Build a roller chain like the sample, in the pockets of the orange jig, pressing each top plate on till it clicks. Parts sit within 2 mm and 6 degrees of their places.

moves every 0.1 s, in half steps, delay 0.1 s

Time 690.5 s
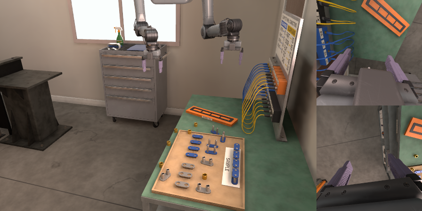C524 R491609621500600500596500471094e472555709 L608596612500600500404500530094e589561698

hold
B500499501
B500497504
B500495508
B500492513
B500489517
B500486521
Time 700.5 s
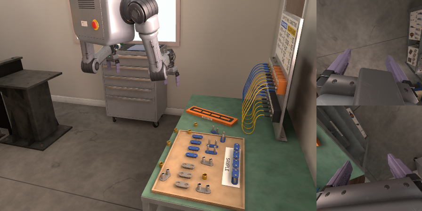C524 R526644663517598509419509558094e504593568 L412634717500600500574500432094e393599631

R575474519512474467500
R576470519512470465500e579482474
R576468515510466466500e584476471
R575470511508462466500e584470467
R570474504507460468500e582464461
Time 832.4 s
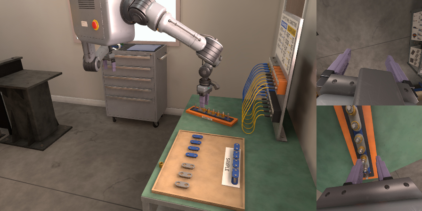C524 R567654590501600500437501422035e558557524 L403634726500600500574500432094e393598638

R447492408500492502500
R447496408500492502500
R447498408500492500507
R447500406500492500500
R447500406500492502500
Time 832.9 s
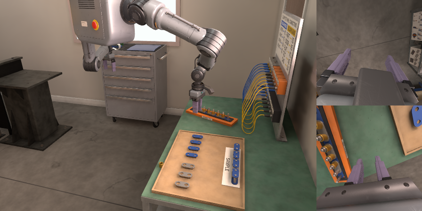C524 R552652564501600500443501418032e555546502 L403634726500600500574500432094e393598638

R449500407500492502500
R449500407500492500500
R447500406500492500500
R447502406500492500500
R447502408500494500500
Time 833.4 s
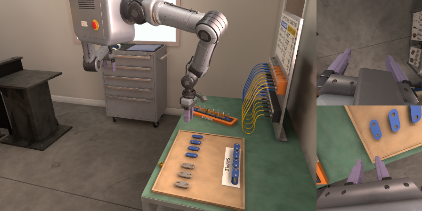C524 R537652538500600500450500414032e552529488 L403634726500600500574500432094e393598638

R447500408500494500500
R449500407500492500500
R449500407500492500500
R447500408500492500500
R447500408502492500500
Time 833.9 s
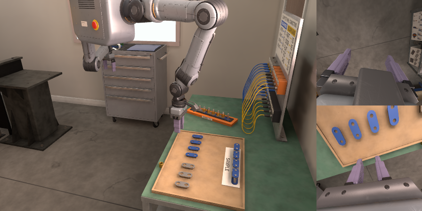C524 R523653512500600499456500410032e550516484 L403634726500600500574500432094e393598638

R449502407502494500500
R449506407500494500500
R447510408500492500500
R450518411500492500500
R453526417500492500500
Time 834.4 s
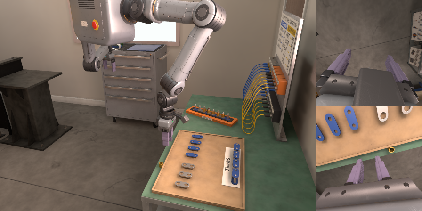C524 R508654486500600500463500407032e548518482 L403634726500600500574500432094e393598638

R462534434500492500500
R471538452500494500500
R485534474500494500500
R494528489
R500516498
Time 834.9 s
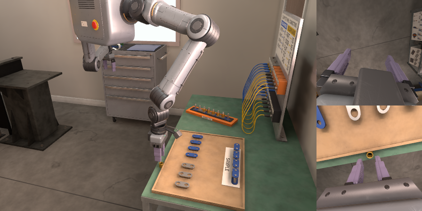C524 R500663472500600500469500405032e543530479 L403634726500600500574500432094e393598638

hold
hold
R502512498e499516504
R501522496
R502526498
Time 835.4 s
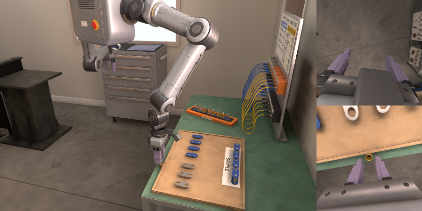C524 R500667472500600500469500405032e542533479 L403634726500600500574500432094e393598638

R499524496
R500520498
R500514500
hold
hold
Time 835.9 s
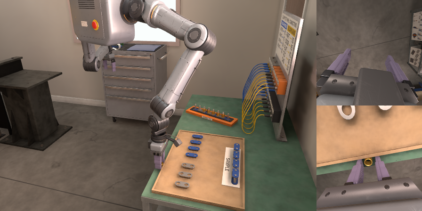C524 R500672471500600500469500405032e540538479 L403634726500600500574500432094e393598638

R500500500500498498468
hold
R498500500500500500500
hold
hold
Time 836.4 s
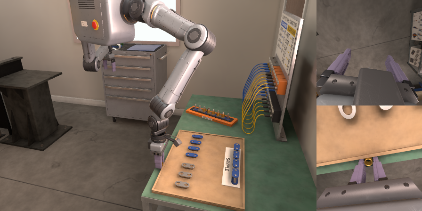C524 R500672471500600500470500405018e540538479 L403634726500600500574500432094e393598638

hold
R500498500
R502490500
R500482500
R500472500
R500466500
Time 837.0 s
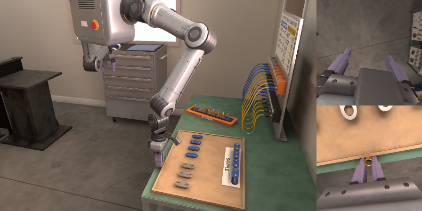C524 R500670472500600500469500405018e541537479 L403634726500600500574500432094e393598638

R500470500
R500478500
hold
hold
hold
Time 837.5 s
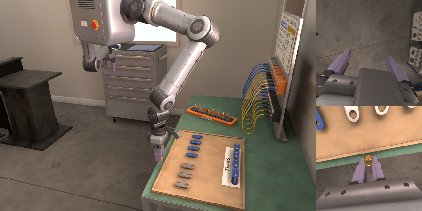C524 R500663471500600500469500405018e543531479 L403634726500600500574500432094e393598638

R503480506500502500500
R507460517500504500500
R521452539500506500500
R532454565500508500500
R539464582500508500500
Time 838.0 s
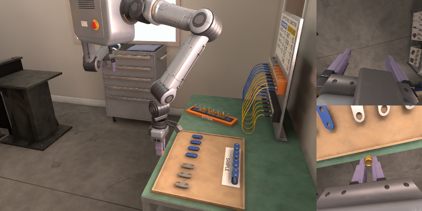C524 R502656476500600500467500406018e545524480 L403634726500600500574500432094e393598638

R540476588500506502500
R541486592500506502500
R543492594500508500500
R543496594500508500500
R545498592500506500500
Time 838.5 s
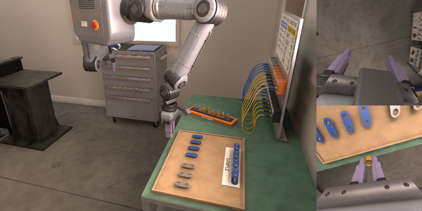C524 R514650500500600500460500408018e549513483 L403634726500600500574500432094e393598638

R545500592500506500500
R545500594500508500500
R543500594500508502500
R543500592500506500500
R543500592500506500500
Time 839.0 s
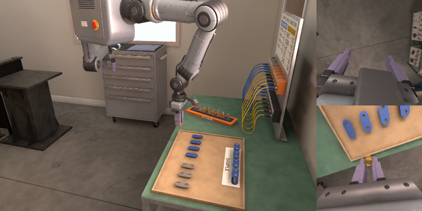C524 R526649527500600500454500411018e550518485 L403634726500600500574500432094e393598638

R543500594500506500500
R543500594498508500500
R543500592498508500500
R543500592500506500500e515564552
R543500592500506500500e517560560
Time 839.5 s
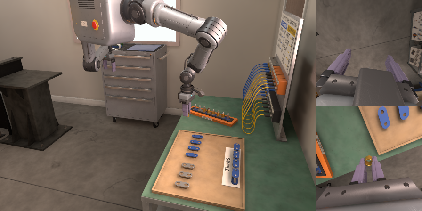C524 R540649555500600500447500415018e554539495 L403634726500600500574500432094e393598638

R545500594500506500500e516556566
R543500594500508500500e513554571
R543502594500508500500
R543504592500506500500
R542504590500506498500
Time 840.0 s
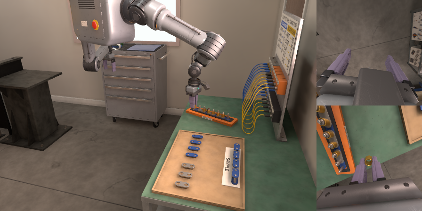C524 R551649579500600500442500418018e557551511 L403634726500600500574500432094e393598638

R539506584500508498500
R533510573500508500500
R527512558500506500500
R519514539500504498500
R512514520500504498500
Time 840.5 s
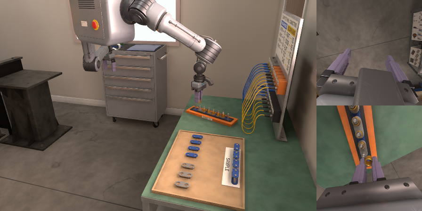C524 R561652601500600500437500423018e557560533 L403634726500600500574500432094e393598638

R503510508
R500504502
hold
hold
R500510498
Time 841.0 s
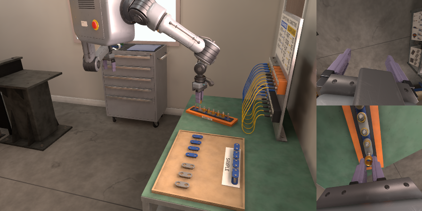C524 R562654603500600500436500423018e557561534 L403634726500600500574500432094e393598638

R500518498
R500520500
R502516500
R502512500
R500508500
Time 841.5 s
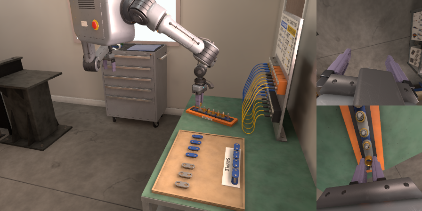C524 R563659603500600500436500423018e556562535 L403634726500600500574500432094e393598638

R500506502
R500506502
R500504500
hold
hold
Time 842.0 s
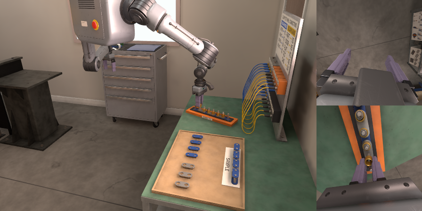C524 R563660603500600500436500423018e556563535 L403634726500600500574500432094e393598638

hold
R500508500
R500516500
R500520500
R500518500
R500514500
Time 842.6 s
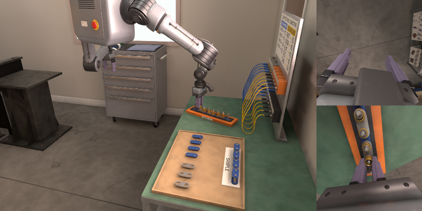C524 R563663603500600500436500423018e555564536 L403634726500600500574500432094e393598638

R500508500500500500515
R500504500500500500512
R500504500
hold
hold
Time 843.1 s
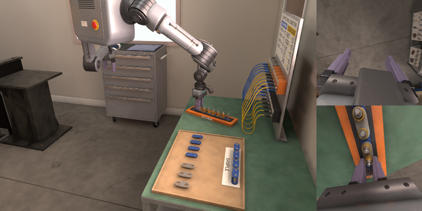C524 R563665603500600500436500423030e555565536 L403634726500600500574500432094e393598638

hold
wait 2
R500488500
R500476500
R500466500
R499462494500500500509
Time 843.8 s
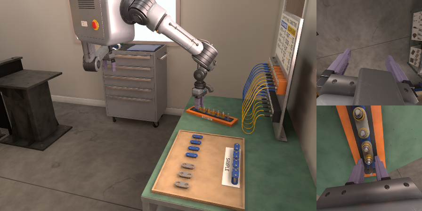C524 R562663603500600500436500423030e555564536 L403634726500600500574500432094e393598638

R496464478500498500500
R490470457500496500500
R483480428500494502500
R477486407500492502500
R476490397500492500500
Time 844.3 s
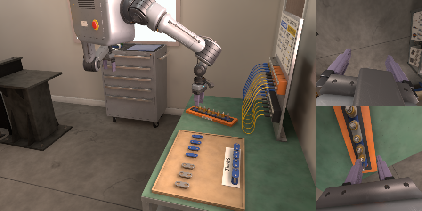C524 R560654594500600500438500422039e557559525 L403634726500600500574500432094e393598638

R476496397500492500500
R478498398500492500500
R478498398500492500500
R476500397500492502500
R476502397500492502500
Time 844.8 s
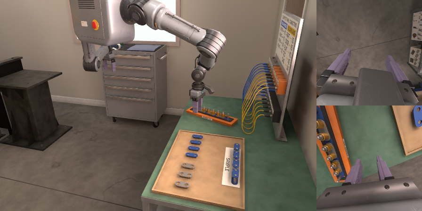C524 R553652562501600500445500417039e554541497 L403634726500600500574500432094e393598638

R478500396500492500500
R478500396500492500500
R476500397500494500500
R476500397500494500500
R476500397500492500500
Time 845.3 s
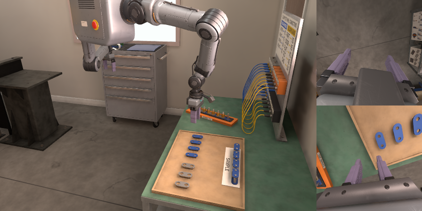C524 R547652536500600500450500413039e552525487 L403634726500600500574500432094e393598638

R478500396500492500500
R478500396500492500500
R478500396500492500500
R476500397502492500500
R476502397502492500500
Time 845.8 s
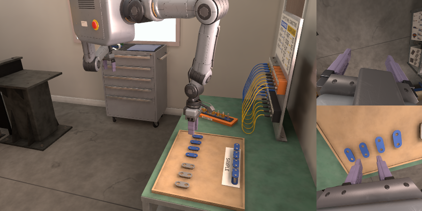C524 R540652507500600499457500410039e550510484 L403634726500600500574500432094e393598638

R478506396500492500500
R476508399500492500500
R476514401500492500500
R477522407500494500500
R483530426500494500500
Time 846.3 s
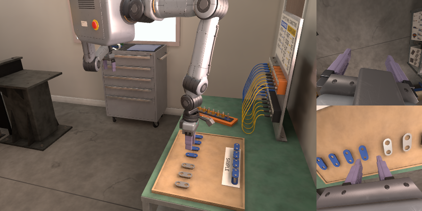C524 R534654478500600500464500407039e549510483 L403634726500600500574500432094e393598638

R486536446500492500500
R492534469500494500500
R496526487498496500500
R499514496
hold
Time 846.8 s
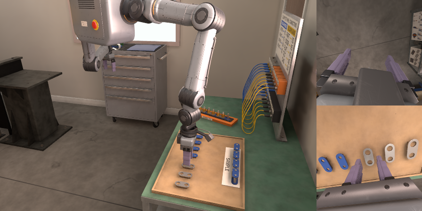C524 R530663465499600500470500405039e547521482 L403634726500600500574500432094e393598638

R500500500
hold
R500504502
R500516502
R500528502
R500528502
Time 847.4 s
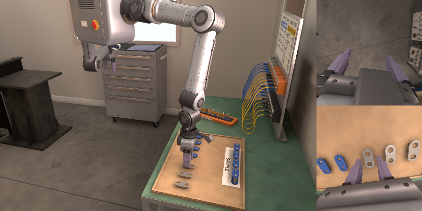C524 R531666465500600500470500405039e546525481 L403634726500600500574500432094e393598638

R502522500
R502512500500500498500
hold
hold
R500498498500500500461
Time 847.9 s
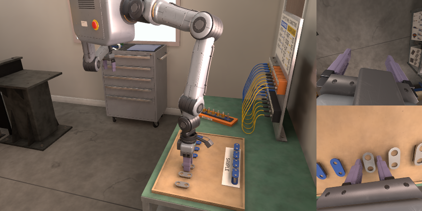C524 R531670465500600500470500405039e546527481 L403634726500600500574500432094e393598638

hold
R500500500
hold
hold
hold
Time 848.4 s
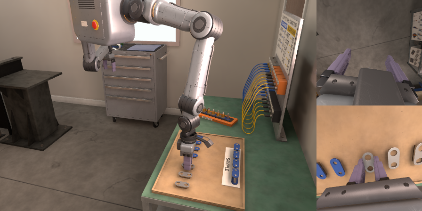C524 R531670465500600500470500405026e546527481 L403634726500600500574500432094e393598638

hold
R500492500
R500482500
R500472500
R500466500
R500470500
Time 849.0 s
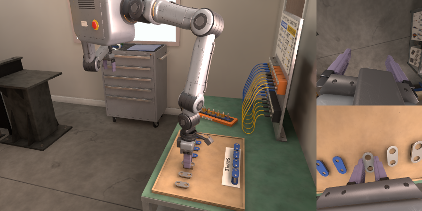C524 R531666465500600500470500405026e546524481 L403634726500600500574500432094e393598638

R500478500
R500488500
hold
hold
hold
R504482511500502500500
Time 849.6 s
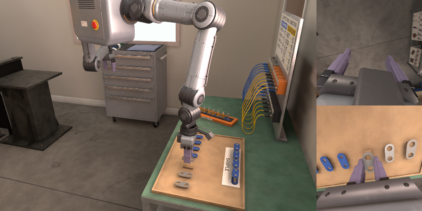C524 R531661465500600500470500405026e547519482 L403634726500600500574500432094e393598638

R513466526500504500500
R529464550500506500500
R542472574500508500500e503454506
R546480587500508502500
R549488593500508502500
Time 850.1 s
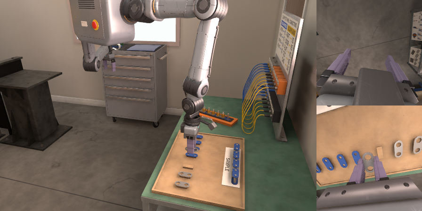C524 R536654476501600500466500406026e549510483 L403634726500600500574500432094e393598638

R549492593500508500500
R549496593500508500500
R549498593500510500500
R549500593500510500500
R549500593500508500500
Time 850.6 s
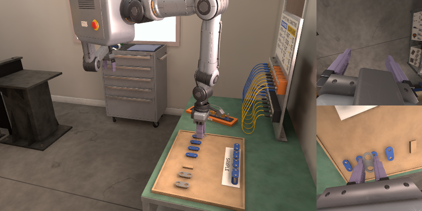C524 R550652502500600500458500409026e549508484 L403634726500600500574500432094e393598638

R549500595500508500500
R549500595500508500500
R549500593500508500500
R549500593500508500500
R549500593500508500500
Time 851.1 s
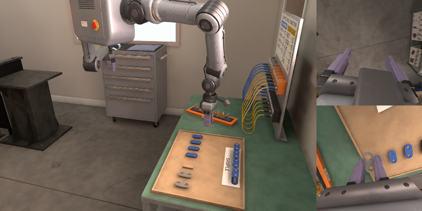C524 R565652531500600500450500413026e552524488 L403634726500600500574500432094e393598638

R549500595500508500500
R549500595500508500500
R549502593500508500500e518562558
R549502593500508498500
R549504591500510498500
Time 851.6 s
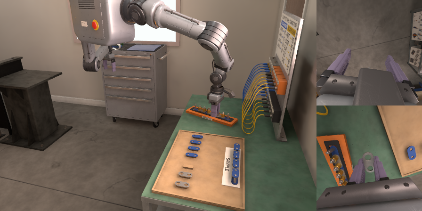C524 R578652554499600500444500417026e556539498 L403634726500600500574500432094e393598638

R544508586500510500500
R538510575500508500500
R531510560500506498500
R521514539500506498500
R512516522500506500500
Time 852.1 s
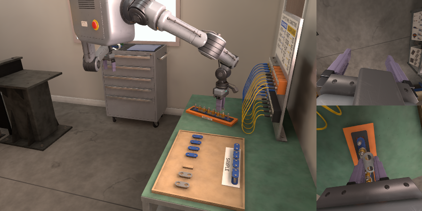C524 R589654576500600500438500422026e559552517 L403634726500600500574500432094e393598638

R506510509
hold
hold
hold
R500512500495500505500
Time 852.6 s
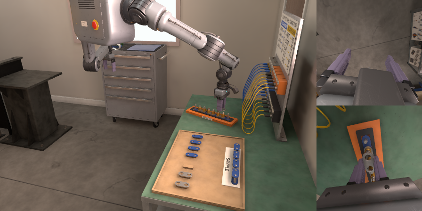C524 R591656579500600500436500424026e559554521 L403634726500600500574500432094e393598638

R502524502488500510500
R501522504488500510500
R500516502489500508500
R500510498
R500506500
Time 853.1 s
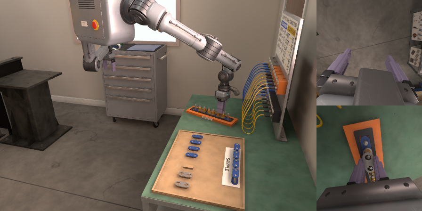C524 R591661579492599491436488424026e559557533 L403634726500600500574500432094e393598638

R498504498
R497502496
R497500496
R495502497504500497500
R498502498509500492500
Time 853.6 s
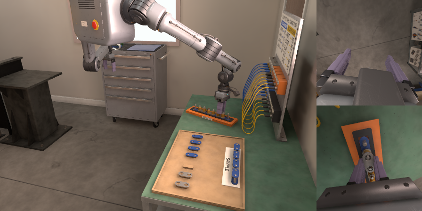C524 R590662579493599491436489424026e559558533 L403634726500600500574500432094e393598638

R500502498514500489500
R500502500511500492500
R502502502505500495500
hold
hold
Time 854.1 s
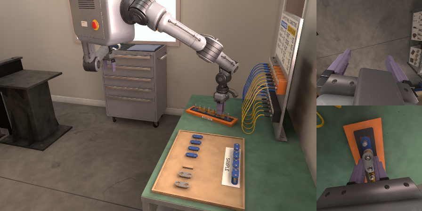C524 R591662579500600500436500424026e558557524 L403634726500600500574500432094e393598638

hold
R500502500
R500504500
R500508502
R500510502
R500510502
R500512500
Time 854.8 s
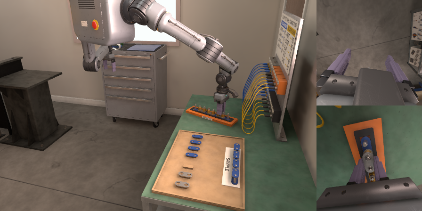C524 R591663579500600499435499424026e558557525 L403634726500600500574500432094e393598638

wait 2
R498508500
R498502500
R498498500
R500494500
hold
R500496502
